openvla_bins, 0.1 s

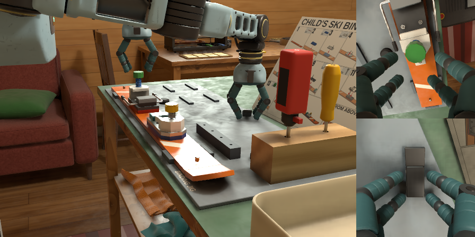R 185 -17 1029, 0 95 30, 99 4 -12, 30, tips 19 -23 131, 19 22 131, -19 23 131, -19 -23 131. L -116 -152 1121, 0 95 30, -99 3 -10, 48, tips 19 33 131, 19 -31 131, -19 -26 131, -19 26 131. Base. Camera 1140, 0 -95 -30

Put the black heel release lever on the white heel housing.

128 128 128 128 128 128 51 128 129 128 128 128 128 128 128 128 128 129 128 128 125 127 128 128 128 97 128 128 128 128 128 128 128 128 128 128 128 128 128 128 128
